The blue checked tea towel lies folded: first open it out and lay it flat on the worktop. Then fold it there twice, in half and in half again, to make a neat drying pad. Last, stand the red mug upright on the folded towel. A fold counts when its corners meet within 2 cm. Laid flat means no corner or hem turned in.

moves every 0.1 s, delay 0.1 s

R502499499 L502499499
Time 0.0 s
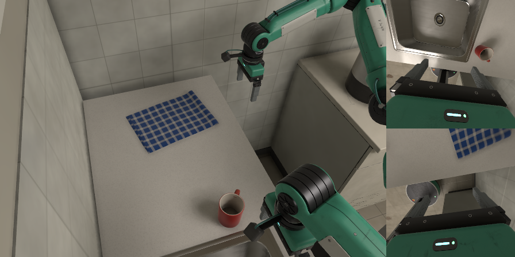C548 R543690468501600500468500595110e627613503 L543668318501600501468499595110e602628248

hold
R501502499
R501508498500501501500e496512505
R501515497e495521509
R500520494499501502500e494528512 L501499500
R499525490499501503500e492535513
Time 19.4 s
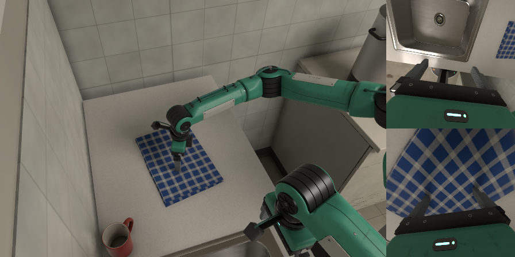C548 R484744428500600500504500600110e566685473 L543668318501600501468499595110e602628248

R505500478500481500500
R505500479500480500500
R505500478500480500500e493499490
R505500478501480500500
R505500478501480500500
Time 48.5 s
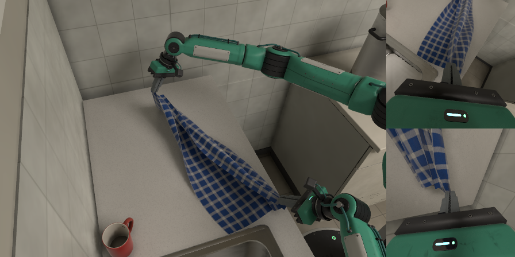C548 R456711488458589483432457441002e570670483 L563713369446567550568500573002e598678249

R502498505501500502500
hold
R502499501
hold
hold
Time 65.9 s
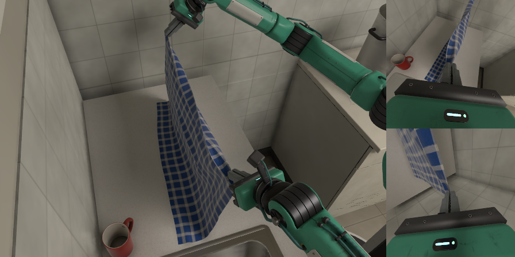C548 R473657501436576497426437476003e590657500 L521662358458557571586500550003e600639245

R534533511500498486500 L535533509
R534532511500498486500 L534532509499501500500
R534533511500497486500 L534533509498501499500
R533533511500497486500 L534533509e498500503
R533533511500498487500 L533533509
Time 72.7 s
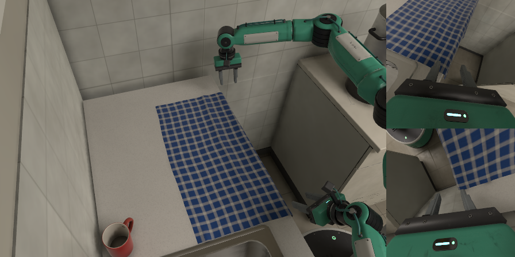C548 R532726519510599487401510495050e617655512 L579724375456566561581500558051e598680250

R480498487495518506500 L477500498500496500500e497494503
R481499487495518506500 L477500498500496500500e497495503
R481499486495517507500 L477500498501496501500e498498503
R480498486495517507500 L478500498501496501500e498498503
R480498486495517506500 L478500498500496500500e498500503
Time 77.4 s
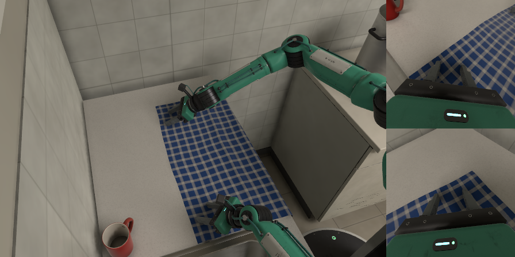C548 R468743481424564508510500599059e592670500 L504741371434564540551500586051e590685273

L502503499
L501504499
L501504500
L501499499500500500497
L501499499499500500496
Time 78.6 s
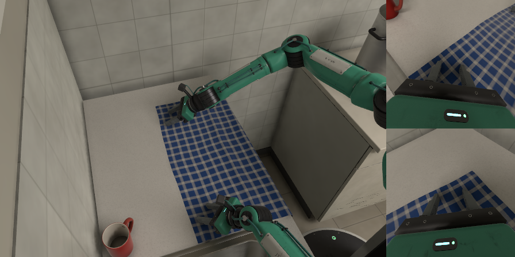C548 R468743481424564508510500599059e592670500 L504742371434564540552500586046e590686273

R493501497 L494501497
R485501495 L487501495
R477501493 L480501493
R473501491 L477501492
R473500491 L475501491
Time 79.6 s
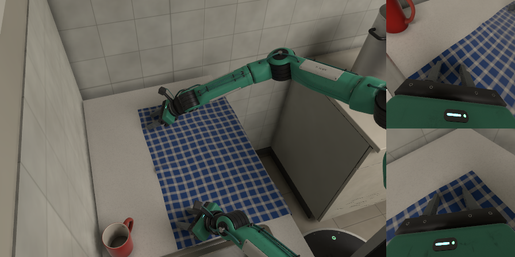C548 R448743475424564508510500599059e576677487 L487742366435564540552499585047e588682281

R473499491 L476500492
R475499491 L478500492
R480499493 L483500494
R487499495 L489500496
hold
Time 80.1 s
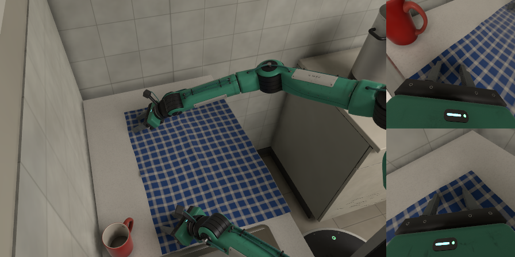C548 R434743470424564508511500599059e564681473 L474742361435564540552500586047e587684292

R500499499 L500500498
hold
hold
hold
R500499501 L499500499
R498499504 L497500500
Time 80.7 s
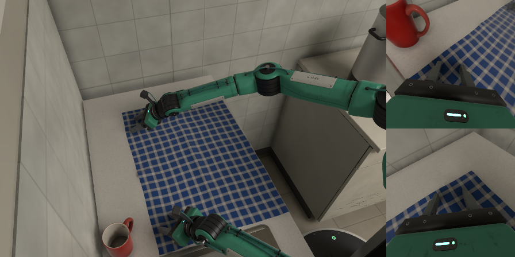C548 R433743470424564508511500599059e564681472 L473742361434564540552500586047e587684293

R497499505 L495500500
R498498505 L495499500500500500500
R500495502 L498496499
R503489498500500500495e498494500 L503490499500500500503
R509474488500503498497e501484507 L514475500500502500500e495482480
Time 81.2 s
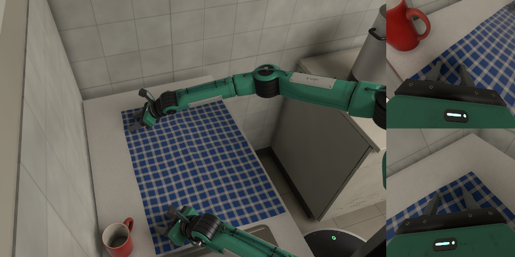C548 R431743473424565508511500599059e563681470 L471742361435564540552500586047e587685297

R517462478499507495495e502478511 L526463501500504500500
R521463465497509493500 L535465501500506500500
R521474457495511491500 L538476503500507500500
R519487451494512491500 L539488505500508500500
R517496449494512491500 L538497505500508500500
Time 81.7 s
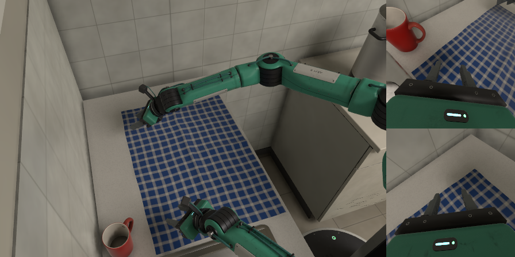C548 R439728457433573515525503597054e564672474 L484727363438564545559500581050e587673276

R518500446494512492500e484498477 L538500505500508500500e505496477
R518498446493513492500 L539499505500508499500
R519498446493513492500 L540498505500508499500
R519498446493512492500 L540500505500508499500
R519499446494512492500e483501468 L538500505500508500500
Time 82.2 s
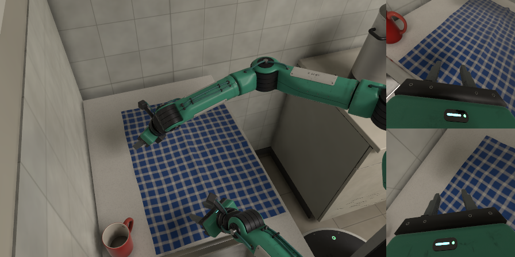C548 R447728433447583519545508589054e558671466 L502727366444564552569500573050e589671266

R518499447493513492497e483500466 L538500505500508500500
R518499447493513492500e482499463 L539500505500509500500
R518499447493512491500 L539500505501508499500
R518498446494512492500 L539499505501508499500
R519499446493513492500 L539499505500508500500e504497490
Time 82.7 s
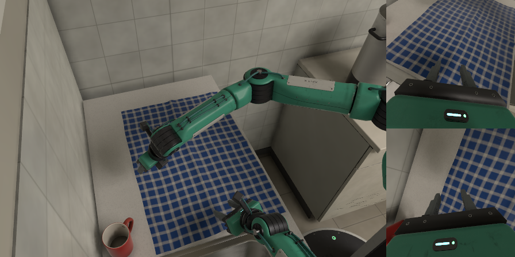C548 R457728402467592518567510574051e549671446 L523727369453564561579500561050e593672256

R519499446493513492500 L539499505500508500500
R519499447493512492500 L539499506500508500500
R519499446494512492500 L539500505500508500500
R519499445493513492500e493501454 L539500505500508500500
R519499445493513492500e495499454 L540500505500508499500
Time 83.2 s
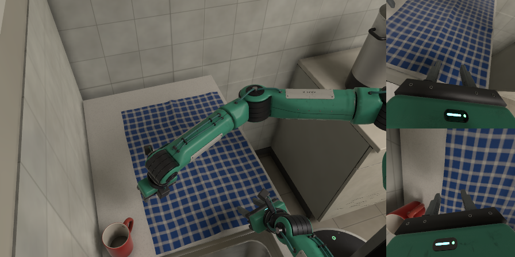C548 R466729374485598513583506555051e545673426 L542727372462564567587500549050e596673251

R518501447493512492500 L539501505500508499500
R515508452494511493500 L537507506500508500500
R511515459495509495500 L533513506500507500500
R507520467495507497500 L528518507500506500500
R504521474496505499500 L523519507500505500500
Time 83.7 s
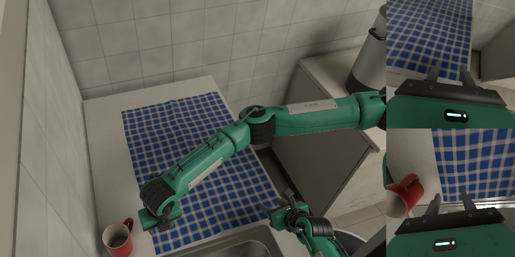C548 R473733349499600504593500537051e545676406 L560731375471564571593500537050e598677249

R502520482497504500500 L519517506500504500500
R502514487 L515513504500503500500e500506503
R502507493499501500500 L509507502
hold
hold
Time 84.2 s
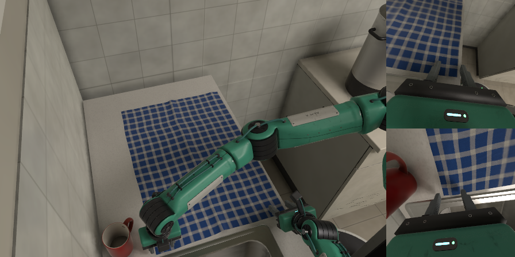C548 R473741341500600500595500532051e547679399 L567738378475564572595500532050e598682250

hold
hold
hold
R502499501 L501499500
hold
R502499501
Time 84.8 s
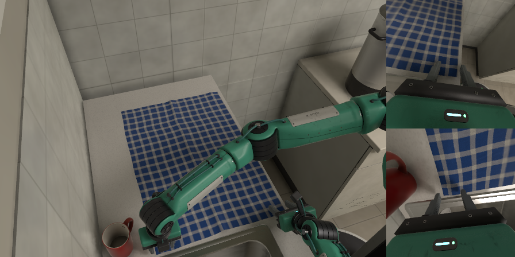C548 R473741342500600500595500532051e547679399 L567738378475564572595500532050e598681250

hold
hold
R503500501 L501500500
R504502502 L500502499
R505503502 L499503498
R505503502 L499503498
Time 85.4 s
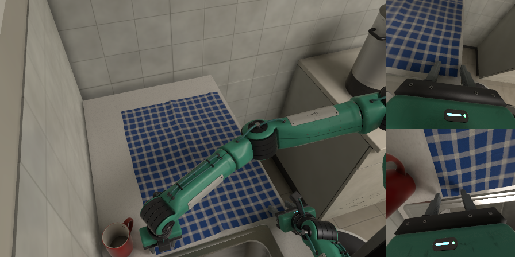C548 R474742342500600500595500532051e546680401 L567739377475564572595500532050e598681250

R504503502 L499503498
R504503502 L500504498
R503502501 L500504499
R502502501 L501503500
R502502500 L501502500
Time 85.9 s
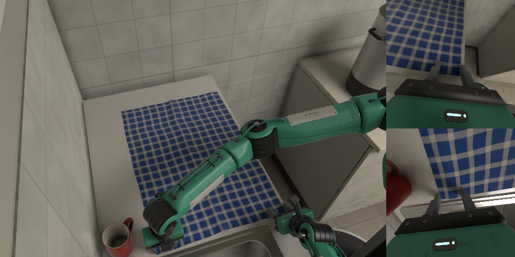C548 R475744343500600500595500532051e547681403 L566741377475564572595500532050e599682250

R502503500 L502503500
R502497500 L501499500
hold
hold
hold
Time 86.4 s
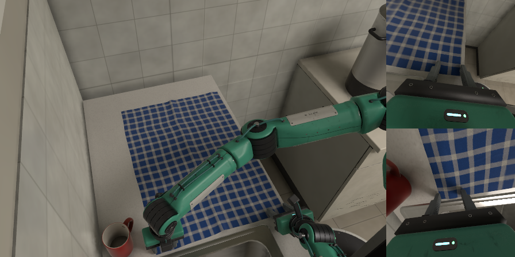C548 R475744343500600500595500532051e547682403 L566741377475564572595500532050e599682250

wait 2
R502500500
R502501499
R502502499
R502502499
R502502500
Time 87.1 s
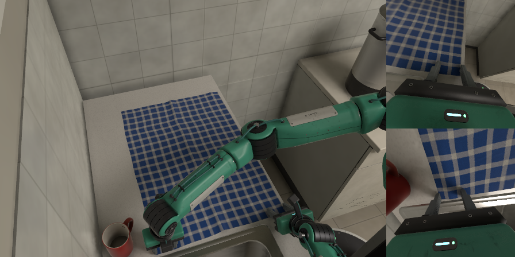C548 R475745343500600500595500532051e547682402 L566741377475564572595500532050e599682250

R502499500500500500497
R501499500500500500496
R501499500
hold
hold
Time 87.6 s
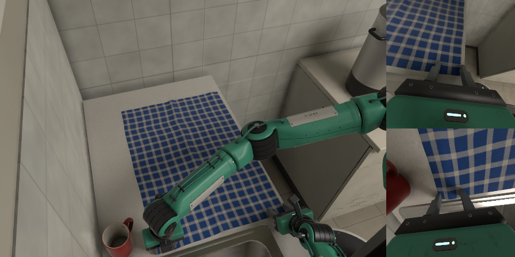C548 R475745343500600500595500532047e547682402 L566741377475564572595500532050e599682250

hold
L501501500
R502500501500500500491 L501503500500500500490
R504501501 L499503499
R506500502500500500490 L497503498500500500490
R506500502500500501490 L495503498499500500490
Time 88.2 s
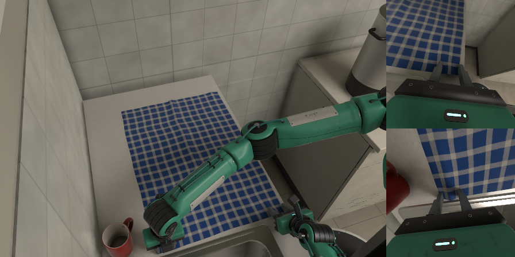C548 R476745343500600500595500532036e547682403 L565741377475564573595500532032e599682250

R506501502500500501490 L494503497499500500490
R506501502500500500490 L494503498499500500490
R506501502500500500490 L495503497499499500490
R507501501500500500491 L495503497499499500490
R507501502500500500492 L495503497499500500494
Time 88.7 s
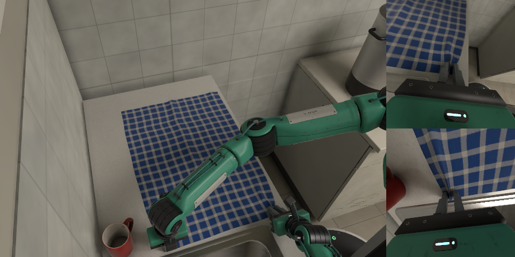C548 R479745344500600500595500532009e547684408 L562741376475564573595500533011e598680250

R507501502 L494503498499500500495
R506501502500500500495 L495503498
R505501501 L497503498
R503500501 L499502498
R502495501 L500497499
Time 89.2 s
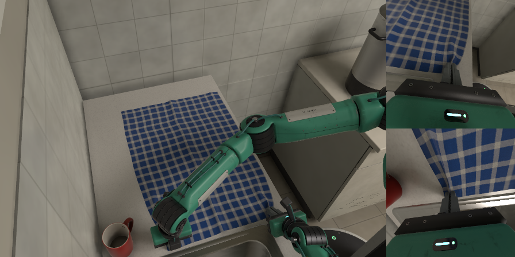C548 R481745345499600500595501532002e547684410 L560741375475564573595500532003e597678250

R502488500 L501490499
R502477500 L501479500
R502470500 L502472500
R502477500 L502479500
hold
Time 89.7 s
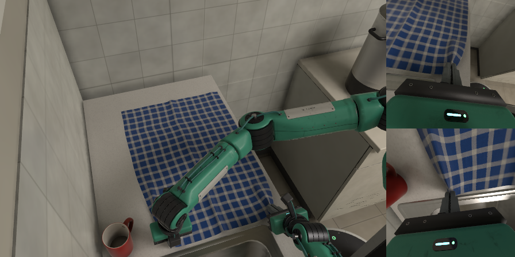C548 R481736345499600500595501532002e546681412 L560733375475564572595500533003e597672249

hold
hold
L502499500
hold
L503499501
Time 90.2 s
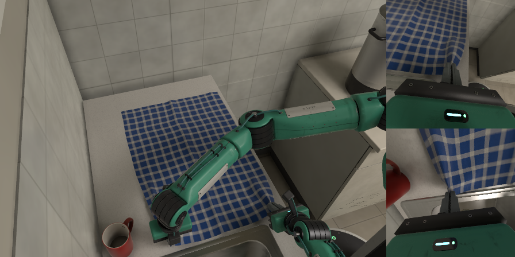C548 R481736345500600500595500532002e546681412 L560732375475564572595500533003e597672249

hold
hold
hold
hold
R501487500499500501500 L502487500e498485500
R501473500499500503500 L502474500e498475498
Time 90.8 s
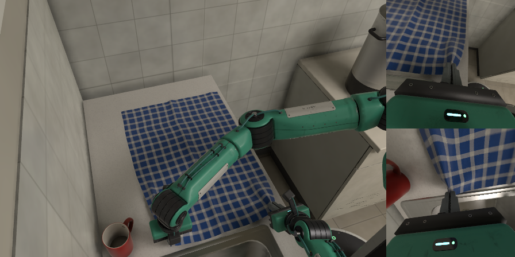C548 R481735345500600500595500532002e546680412 L560732375475564572595500533003e596670249

R501458500498500505500 L502459500
R502450500498500506500e496478509 L503451499
R501446500498500506500e496475507 L503446499
R501444500498500506500e497476505 L503445499
R501445500498500506500e498477504 L503445500
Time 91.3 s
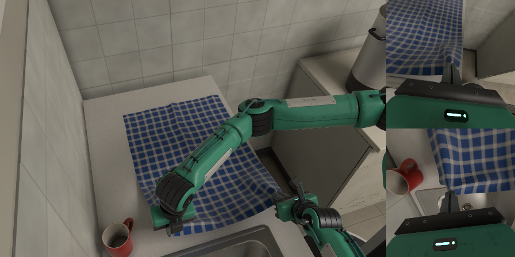C548 R481712345490599497594510532002e544669418 L561709375475564572595500532003e597651247

R501445500498500506500e498475502 L502445500
R501445499498500506500 L502445500
R501445500498500506500 L502445499
R501445499498500507500 L502445499
R501446499498500507500 L503446499e507477499
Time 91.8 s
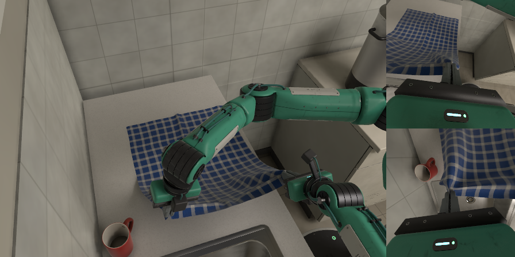C548 R480684345480598493592522532002e543657420 L561680374475564572595500532003e601636246

R501445498498500507500 L503446499e507477501
R502445498497500507500 L502446498e507480500
R503444497497500508500 L502445497
R503445496498501509500e504472495 L502445496
R503445495498500509500 L502445496500499500500
